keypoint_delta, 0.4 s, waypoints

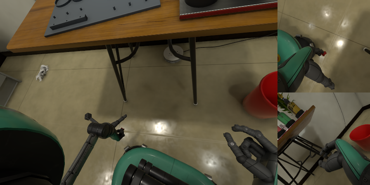R 165 387 27, -56 13 82, 83 1 56, 15, tips 15 32 124, 23 62 125, 6 62 125, -10 40 66, -21 39 60. L -251 665 107, 40 74 54, 44 -67 60, 96, tips 15 12 123, 24 -107 124, 6 -106 125, -10 -40 66, -21 -39 59. Base. Head 27 39. Camera 962, -21 89 39, 97 23 0

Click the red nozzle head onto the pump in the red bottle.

R500500500496500497504500503t500500500i500500500m500500500r500500500l501500500 L500498500500500500500501500t500500500i500501500m500501500r500500500l500500500 B500500500
